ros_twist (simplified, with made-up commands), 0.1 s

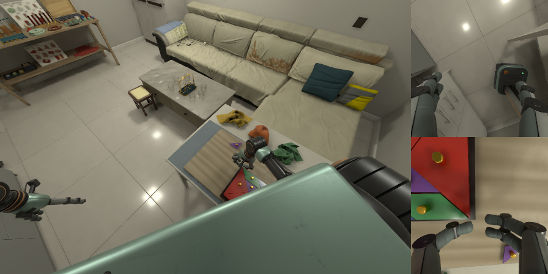R 350 -333 863, 4 8 -100, 83 55 7, 18, tips 0 -19 129, 12 16 130, -12 16 130. L 380 492 1029, 0 0 -100, 0 -100 0, 126, tips 0 75 145, 12 -74 147, -12 -74 147. Base. Head -20 56. Camera 119 -23 1635, 53 -19 -83, -34 -94 0

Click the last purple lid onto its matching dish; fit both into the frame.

right_twist: {linear: {x: 0.260, y: -0.100, z: 0.002}, angular: {x: -0.06, y: 0.00, z: -0.40}}
right_gripper: {position: 0.019}
right_thumb: {thumb_x: 0.000, thumb_y: 0.000, thumb_z: 0.000}
right_index: {index_x: 0.000, index_y: 0.000, index_z: 0.000}
right_middle: {middle_x: 0.000, middle_y: 0.000, middle_z: 0.000}
left_twist: {linear: {x: 0.000, y: 0.000, z: 0.000}, angular: {x: 0.00, y: 0.00, z: 0.00}}
left_gripper: {position: 0.126}
left_thumb: {thumb_x: 0.000, thumb_y: 0.000, thumb_z: 0.000}
left_index: {index_x: 0.000, index_y: 0.000, index_z: 0.000}
left_middle: {middle_x: 0.000, middle_y: 0.000, middle_z: 0.000}
cmd_vel: {linear: {x: 0.000, y: 0.000}, angular: {z: 0.00}}
head: {pan: 0.00, tilt: 0.00}
